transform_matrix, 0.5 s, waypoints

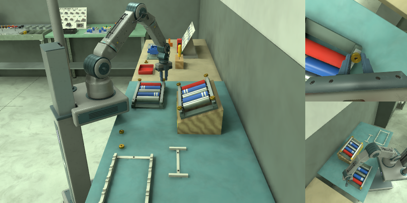R 573 158 916, 0 0 -100, 100 -4 0, 25. Base. Camera -359 -1313 1637, 44 77 -46, 86 -51 -3
matrix: 0.038 0.999 0.002 0.573 0.999 -0.038 0.003 0.158 0.003 0.002 -1.000 0.916; gripper: 0.025
base: 0.000 0.000 0.000

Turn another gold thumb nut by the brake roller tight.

matrix: 0.946 0.323 0.002 0.574 0.323 -0.946 0.001 0.158 0.002 0.000 -1.000 0.916; gripper: 0.000
base: 0.000 0.000 0.001
